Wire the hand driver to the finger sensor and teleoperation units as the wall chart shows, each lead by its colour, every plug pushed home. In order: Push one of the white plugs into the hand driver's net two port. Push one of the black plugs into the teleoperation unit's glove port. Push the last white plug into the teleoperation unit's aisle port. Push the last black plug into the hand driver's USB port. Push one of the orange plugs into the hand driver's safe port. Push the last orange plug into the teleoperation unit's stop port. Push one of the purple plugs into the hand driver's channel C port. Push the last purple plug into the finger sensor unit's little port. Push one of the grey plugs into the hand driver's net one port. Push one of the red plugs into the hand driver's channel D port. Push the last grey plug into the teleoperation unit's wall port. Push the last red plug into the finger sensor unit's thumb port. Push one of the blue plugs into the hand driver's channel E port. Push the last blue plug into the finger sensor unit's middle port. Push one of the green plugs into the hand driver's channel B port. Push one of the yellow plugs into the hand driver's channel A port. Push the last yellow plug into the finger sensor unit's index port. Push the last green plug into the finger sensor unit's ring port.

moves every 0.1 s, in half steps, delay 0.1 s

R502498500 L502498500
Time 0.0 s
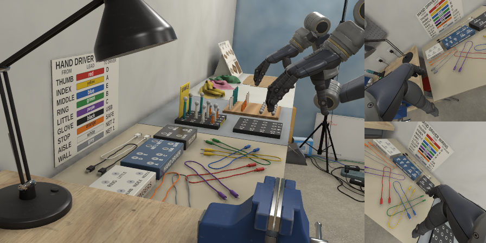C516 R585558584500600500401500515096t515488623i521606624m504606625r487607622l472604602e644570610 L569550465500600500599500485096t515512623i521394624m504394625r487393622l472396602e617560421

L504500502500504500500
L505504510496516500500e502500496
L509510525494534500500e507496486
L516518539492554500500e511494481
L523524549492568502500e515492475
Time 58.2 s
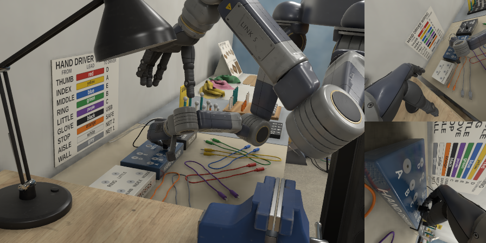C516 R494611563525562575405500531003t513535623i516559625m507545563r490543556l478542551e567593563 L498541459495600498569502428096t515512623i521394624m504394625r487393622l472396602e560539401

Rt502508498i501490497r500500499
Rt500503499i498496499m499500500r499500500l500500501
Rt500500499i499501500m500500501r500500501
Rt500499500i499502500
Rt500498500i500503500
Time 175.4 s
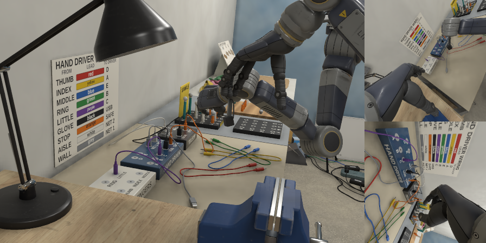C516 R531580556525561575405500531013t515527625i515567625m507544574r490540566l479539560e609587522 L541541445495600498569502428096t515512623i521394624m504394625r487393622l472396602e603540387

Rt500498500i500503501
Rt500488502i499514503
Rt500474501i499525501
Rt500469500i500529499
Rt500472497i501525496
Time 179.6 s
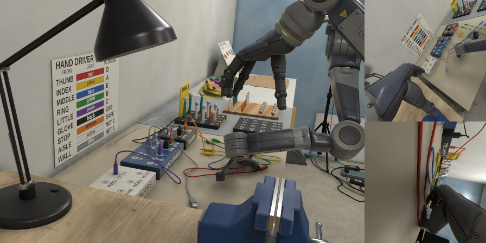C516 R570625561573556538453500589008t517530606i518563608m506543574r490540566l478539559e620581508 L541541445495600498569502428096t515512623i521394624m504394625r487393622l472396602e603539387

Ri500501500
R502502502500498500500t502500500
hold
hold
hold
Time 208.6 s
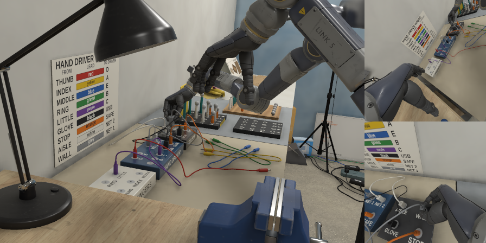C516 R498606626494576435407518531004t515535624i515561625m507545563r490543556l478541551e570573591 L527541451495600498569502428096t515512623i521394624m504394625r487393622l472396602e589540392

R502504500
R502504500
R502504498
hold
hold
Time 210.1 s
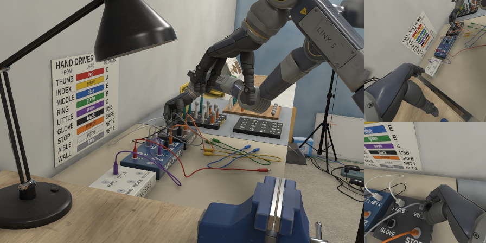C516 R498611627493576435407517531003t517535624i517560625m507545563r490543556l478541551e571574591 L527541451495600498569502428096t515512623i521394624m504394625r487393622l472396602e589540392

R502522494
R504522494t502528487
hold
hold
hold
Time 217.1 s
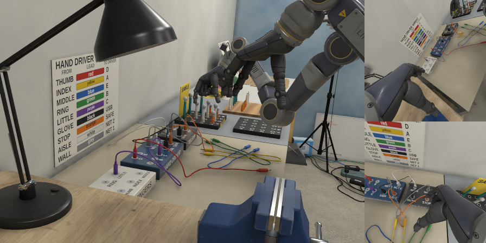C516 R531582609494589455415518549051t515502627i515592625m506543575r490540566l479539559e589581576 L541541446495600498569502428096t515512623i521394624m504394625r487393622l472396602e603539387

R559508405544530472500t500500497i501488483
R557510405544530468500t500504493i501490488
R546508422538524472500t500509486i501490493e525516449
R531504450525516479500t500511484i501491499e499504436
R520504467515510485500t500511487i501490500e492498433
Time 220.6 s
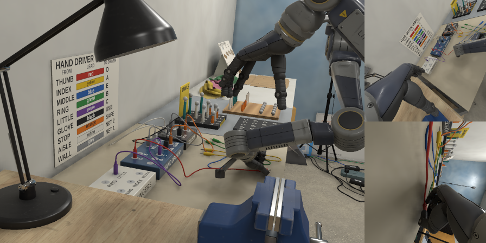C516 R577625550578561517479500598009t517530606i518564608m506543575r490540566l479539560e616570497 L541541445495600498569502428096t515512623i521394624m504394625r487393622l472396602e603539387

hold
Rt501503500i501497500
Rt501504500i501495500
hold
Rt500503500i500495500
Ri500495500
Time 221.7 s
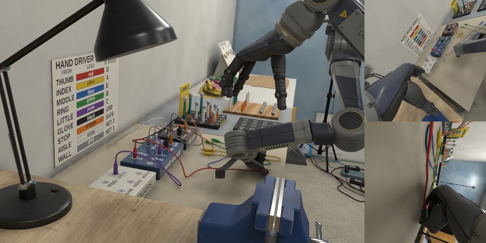C516 R578624550578561517479500598001t518534606i519557607m506543573r490540565l478539559e616569497 L541541445495600498569502428096t515512623i521394624m504394625r487393622l472396602e603540387

R494428496500500502500t500506497i501494497m500500497r500500497
R490396493498496506500t500504498i501496498m500500497r500500497l501501497e506456464
R490376491495488518500i501495498m500500497e519434451
R487370487492480528500t501505498i501494497m500500497r500500497e538436456
R463386474490476534500t501507497i501493496m500500497r500500497l500500498e532448468
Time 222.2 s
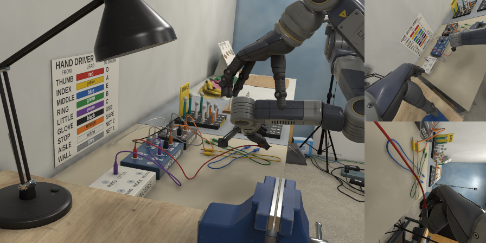C516 R574596548567571520470500596001t517535606i519557608m507543569r490540561l479540555e622557487 L541541445495600498569502428096t515512623i521394624m504394625r487393622l472396602e604539387

R436410458488474535500i501492496m500500497l500500498e513458477
R411446445484472537500t501509496i502491495m500500497r500501497l500500498e501468484
R397480434482470539500t501510495i502490494m500500497l500501498e494490496
R394496432478468541500
R393498434474468541500t501511495i502489494m500501498r500501499
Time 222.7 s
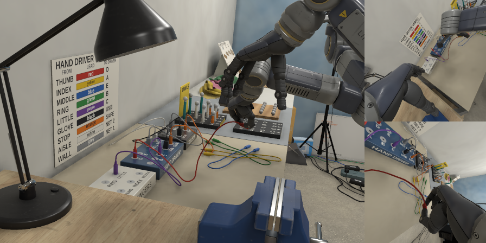C516 R548584532532593520445500584001t518535606i518557608m507543564r490541557l478541552e623551484 L541541445495600498569502428096t515512623i521394624m504394625r487393622l472396602e603540387

R393498434470468540500l500501499
R393500434468468538500e480490499
R391500434466468536500r499501499e472486498
R391502434464468534500e464488500
R391502436462468532500e454488504
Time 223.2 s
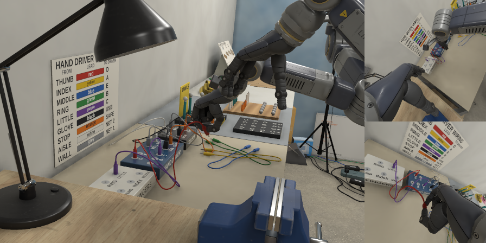C516 R517584512496600495423500563001t517535606i518557608m507544563r490542556l478542551e616548484 L541541445495600498569502428096t515512623i521394624m504394625r487393622l472396602e603540387

R389502438460468530500e441486509
R389502438461470526500e431486514
R389504438461472524500e419488524
R387504438461474520500e412488533
R389512438463476516500e403492547
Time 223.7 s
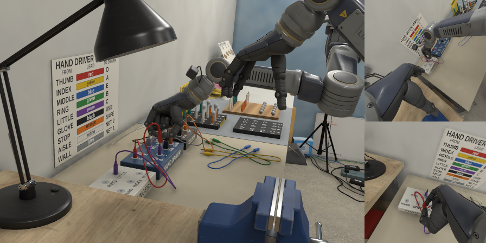C516 R485584492482589457408500539001t517535606i518557608m507544563r489542556l478542551e596543489 L541541445495600498569502428096t515512623i521394624m504394625r487393622l472396602e603539387

R405542447471482512500e417510556
R428578460481488509500e433524558
R461596478490494505500
R490592493
R504570500
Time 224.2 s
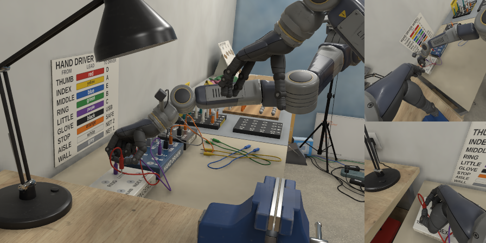C516 R468600482482580443404500529001t517535606i519557608m507544563r489542556l478542551e581547500 L541541446495600498569502428096t515512623i521394624m504394625r487393622l472396602e604540387

R506546502t501510495i502490495m500501500r500501500
R504522502t501507497i501493497m500501499
Rt501506498i501494497
R502500502498500500500
hold
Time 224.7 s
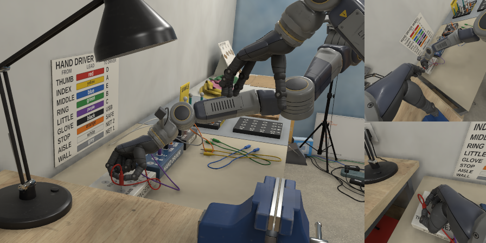C516 R469609482482580443404499529002t517535607i518556608m507545562r490543556l478542551e580552503 L541541445495600498569502428096t515512623i521394624m504394625r487393622l472396602e604540387

hold
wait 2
R502498504
R504498504
R504498504
hold
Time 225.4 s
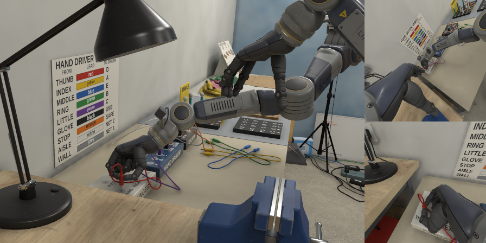C516 R469609482482580442404500529002t517535607i518556608m507545562r490543556l478542551e580552504 L541541445495600498569502428096t515512623i521394624m504394625r487393622l472396602e604540387

hold
R502500504
R500500504498500502500
R500502502
R502504502498500500500
R504504502
R504506502
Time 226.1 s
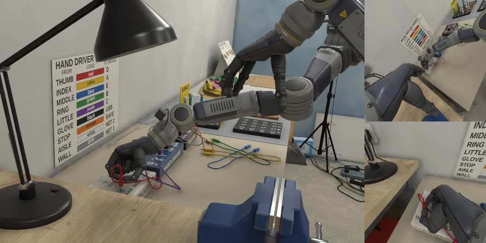C516 R469610482481579441404499529002t517535607i518556608m507545562r490543556l478542551e580553504 L541541445495600498569502428096t515512623i521394624m504394625r487393622l472396602e604540387

R502506502
R502504502
hold
Rt500507496i501493496m500500501
Rt501508496i502492496
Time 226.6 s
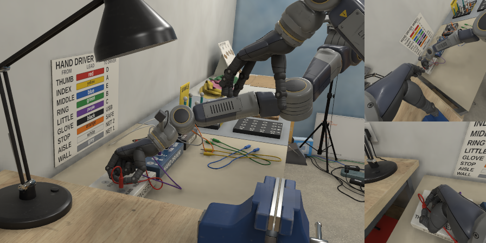C516 R469611482481579441404499529002t518535607i518556608m507545562r490543556l478542551e580553505 L541541445495600498569502428096t515512623i521394624m504394625r487393622l472396602e604540387

Rt501509495i502491495
Rt501512493i502489493
R502500502506500498500t502518490i503483489
R502502504510500497500t502520488i504482487
R502506504t502518489i504483489
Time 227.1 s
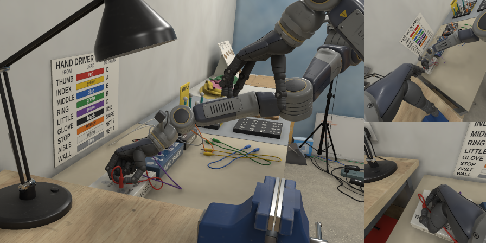C516 R469611482482580443404499529002t518535606i518556608m507545563r490543556l478542551e579553505 L541541445495600498569502428096t515512623i521394624m504394625r487393622l472396602e604540387

R504510502t502519488i504482488
R504514502t502520487i504482487
R504516502
R506520502t502520488
R506522502
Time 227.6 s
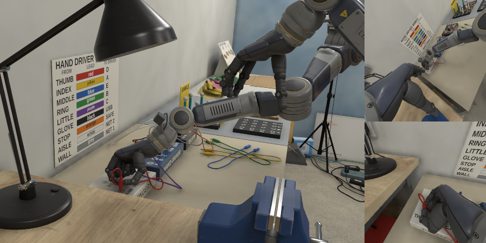C516 R469612482482581445405499530001t518535606i519557608m507545563r490543556l478542551e579553505 L542541446495600498569502428096t515512623i521394624m504394625r487393622l472396602e603539387

R506526500
R506524500
R506522500
hold
hold
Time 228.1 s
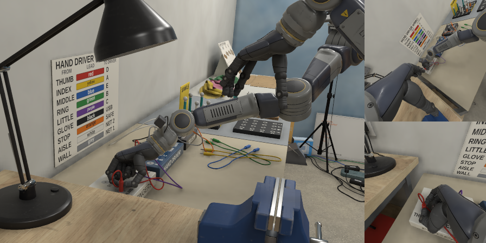C516 R469614482481581445405499530001t519535606i519556608m507545563r490543556l478542551e579554506 L542541446495600498569502428096t515512623i521394624m504394625r487393622l472396602e603540387

hold
R502510500
R500502502
R500498502
R500494502
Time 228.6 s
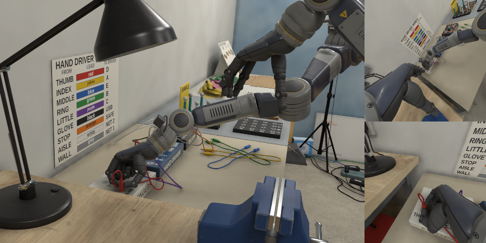C516 R469614482483582445404500529001t519535606i519556608m507545563r490543556l478542551e579554506 L541541445495600498569502428096t515512623i521394624m504394625r487393622l472396602e603540387

hold
hold
hold
R500494502e499512510
Re503526518
Re503528522
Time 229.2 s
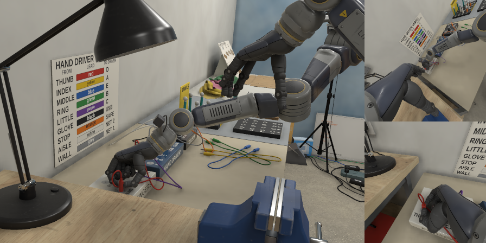C516 R469614482483582445404500529001t518535607i519556608m507545563r490543556l478542551e579555506 L541541445495600498569502428096t515512623i521394624m504394625r487393622l472396602e604539387

Re501528522
Re499526524
Re496524528
Re496522530
Re494520530
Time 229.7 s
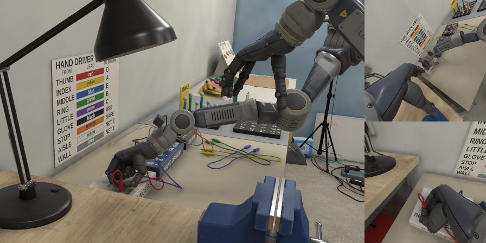C516 R469614482483582445404500529001t518535607i519556608m507545563r490543556l478542551e581563512 L541541445495600498569502428096t515512623i521394624m504394625r487393622l472396602e604539387

Re494518530
Re492516530
R500494502500500500500e490514530
Re490512532
Re490510532
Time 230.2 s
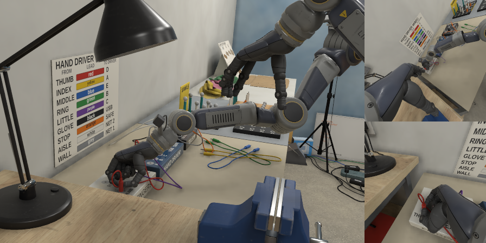C516 R469614482483582446404500529001t518535607i519556608m507545563r490543556l478542551e580569520 L541541445495600498569502428096t515512623i521394624m504394625r487393622l472396602e604540387

Re488506531
Re488504531
Re486502531
hold
R500496502
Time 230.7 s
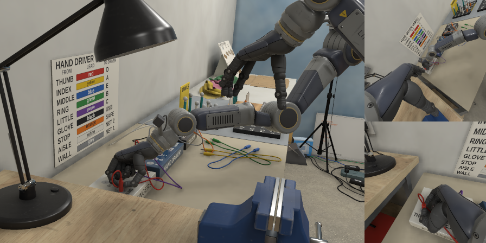C516 R469614482483582446404500529001t518535607i519556608m507545563r490543556l478542551e578572528 L541541445495600498569502428096t515512623i521394624m504394625r487393622l472396602e604539387

hold
hold
R500498502t502519488i504482488
R502496504t501512494i502490493m500499504r500498502l501498502
R503480514t500501498i500502498m500499506r500500505l501498506
R509456525t499495501i499508499m500499509r500498509
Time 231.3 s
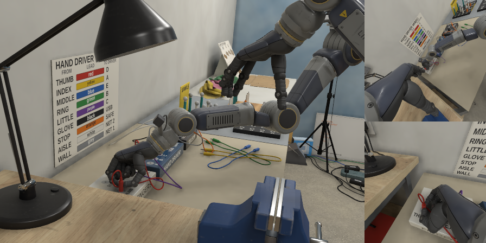C516 R469614483483582445404500529000t518535607i518556609m507545565r490542557l478541552e578572529 L541541445495600498569502428096t515512623i521394624m504394625r487393622l472396602e604540387

R512418533t500493501i499509500m500500504l500499504
R520396537502500500500t500494501m500500502r500498504
R529398550508500496500t500498499i500502500m500500502r500500502l500500502
R540420568514500495500m500499504r500500501
R551456589523500491500
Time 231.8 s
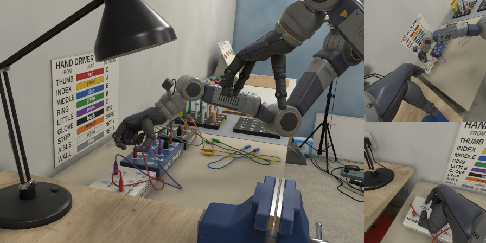C516 R475589496483585450405499530010t517530606i518564608m507544573r490540566l478540558e580576531 L541541445495600498569502428096t515512623i521394624m504394625r487393622l472396602e604540387

R559490603529500490500l501500501
R560504609533502488500
R560508609535502486500
R560508609537500486500l500499501
R562510610539500486500
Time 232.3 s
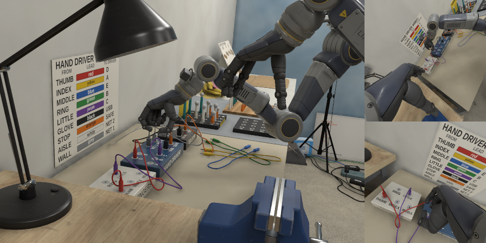C516 R491589526492597478405499531009t517530606i518564608m507543575r490540566l479539559e585582539 L541541446495600498569502428096t515512623i521394624m504394625r487393622l472396602e604540387

R564510608541502484500
R566510604541502484500
R577508596541502484500
R587510589543502482500
R594510581543502482500
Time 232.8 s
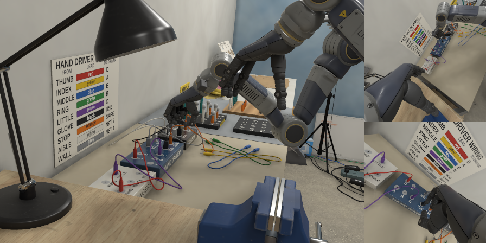C516 R511591554505599517406499533009t517530606i518564608m507543575r490540566l479539560e594588547 L541541446495600498569502428096t515512623i521394624m504394625r487393622l472396602e604540387

R598510579541502484500
R600510578541504484500
R600512578541504482500
R598512579539502484500
R598512579537502484500
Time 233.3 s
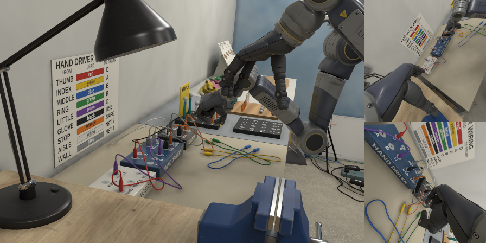C516 R538593577518584551406499535009t517530606i518564608m507543575r490540566l479539560e615595552 L541541446495600498569502428096t515512623i521394624m504394625r487393622l472396602e604540387

R600512578535502484500
R600516574533502486500
R601536558531502488500
R600556537527502489500
R589568515516502493500
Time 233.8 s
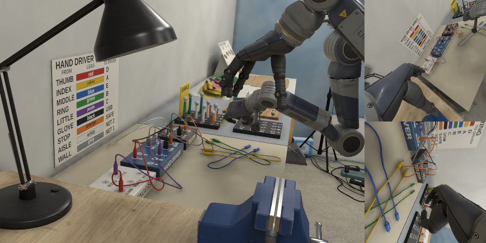C516 R563599594528564571407500536009t517530606i518564608m507543575r490540566l479539560e641595554 L541541446495600498569502428096t515512623i521394624m504394625r487393622l472396602e603540387

R574570500
R552554497
R532532498500500500500
R514516499
hold
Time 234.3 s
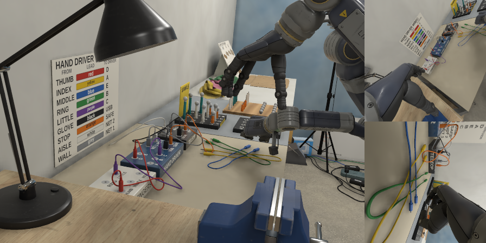C516 R578613595529560574407500537009t517530606i518564608m507543575r490540566l479539560e665586556 L541541446495600498569502428096t515512623i521394624m504394625r487393622l472396602e603540387

R502500500
hold
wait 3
R500500500
hold
hold
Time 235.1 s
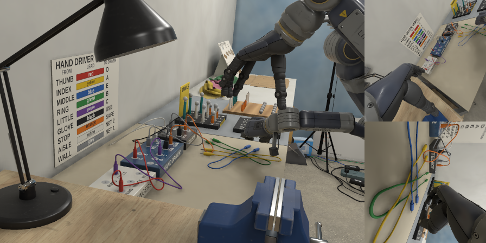C516 R578613595529560574407500537009t517530606i518564608m507543575r490540566l479539560e665586556 L541541446495600498569502428096t515512623i521394624m504394625r487393622l472396602e603540387

hold
R504510506t500501500i500499500m500500499
R505520512t500505498i500495498m500500498r500500498l500501498
R507528516500502500500t500502499i500498499m499500500r501500500l500501500
R509534517500504500500t501505498i501495498m500500498r500500498l501501498
R507534514t500499501i500500501m500500501r500500501l501500501
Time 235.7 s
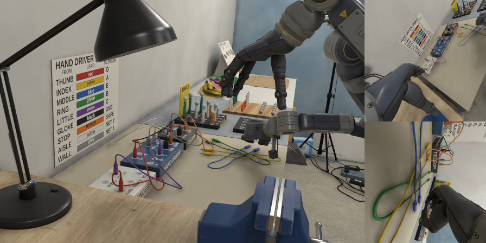C516 R579618597530560574407500538005t518533605i518561606m506543574r490540565l478540559e666585555 L541541446495600498569502428096t515512623i521394624m504394625r487393622l472396602e603540387

R507532512t500503499i500497499m500500498r500500499l500500499
R508524508t499497502i499502502m500500502r500500501l500499501
R506516504t500498501r500500501
hold
Ri500501500
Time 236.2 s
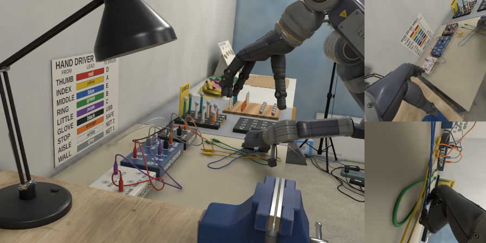C516 R580625600531560574408500538005t517533606i518561608m506543574r490540566l479539559e667585555 L541541446495600498569502428096t515512623i521394624m504394625r487393622l472396602e603540387

hold
Ri500501500
Rt500503501i500496501
Rt500504501
Ri500495500
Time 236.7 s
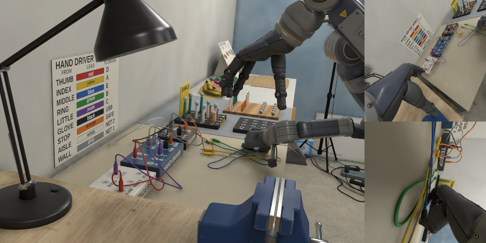C516 R580625599531560574408500538005t517533606i518562608m506543575r490540566l479539559e667585555 L541541446495600498569502428096t515512623i521394624m504394625r487393622l472396602e603540387

Rt501500499i501498499
Rt501504497i501494497m500500498r500500498l500501499
Rt502508495i502491495m500500497r500500497l501500497
Rt502510495i502490495m500500497
Rt502510495m500500497r500500497l501500497
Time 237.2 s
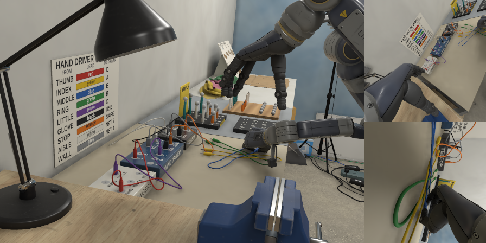C516 R580625600531560574408500538001t517535606i519558607m507543572r490540564l479539558e667585555 L541541446495600498569502428096t515512623i521394624m504394625r487393622l472396602e603540387

R502496502i501490495m500500497r500500497
R504486508i501490495m500500497l500500498
R509474525t501509495i502492496m500500497r500500497l500500498
R516466545t500506497i501495498m500500497l500500498
R521464561t500505497i501496498m500500497r500501497l500501498
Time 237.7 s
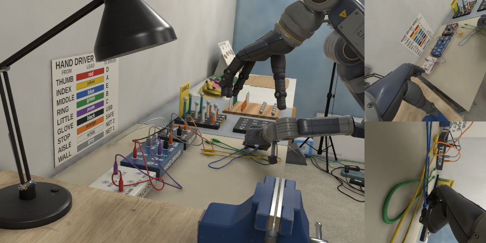C516 R581622602531560574408500539000t518535606i518557607m507543568r490540560l479539555e668584555 L541541446495600498569502428096t515512623i521394624m504394625r487393622l472396602e603540387

R526466572m500500497l500501498
R526468578t501506496i501495497
R526472580t501508496i501494497m500501498r499501499l500501499
R526472578t501509495i501493496r499501499l500501499
R528472578t501510495i501492496m500501499
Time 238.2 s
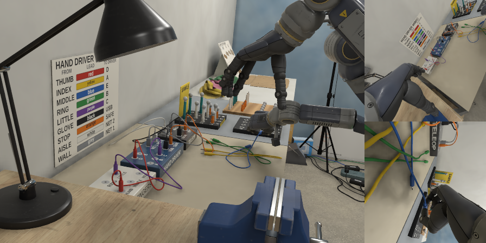C516 R587613622531560573408500539001t518535606i519558607m507543564r490541557l479540552e670583552 L541541446495600498569502428096t515512623i521394624m504394625r487393622l472396602e603540387

R528472578t501511494i501491495m500501499r500501499l500501499
R528472578
R526472576i502490495r500502499
R524474571
R521478559
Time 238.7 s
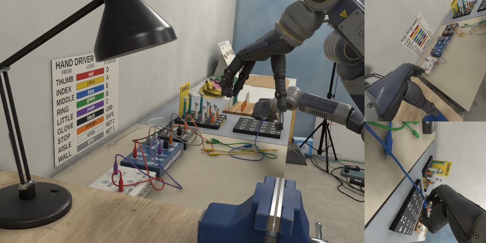C516 R594605643531560573408500538001t517535606i518557607m507545563r490542556l478542551e666585554 L541541446495600498569502428096t515512623i521394624m504394625r487393622l472396602e603540387

R516484541
R509490523
Rt501510495i501492496
Rt501507497i501495498
Rt501506497i501496498
